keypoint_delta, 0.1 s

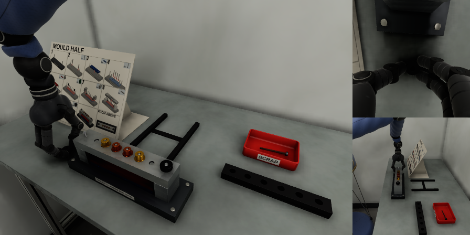R -348 412 478, 0 100 0, -47 0 -88, 17, tips 0 -20 176, 15 20 177, -15 19 177. Base. Camera 435, 0 54 84, 100 1 0

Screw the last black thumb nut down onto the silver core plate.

R499479500493500488508500513t500514495i500490497m500490497 B500500500
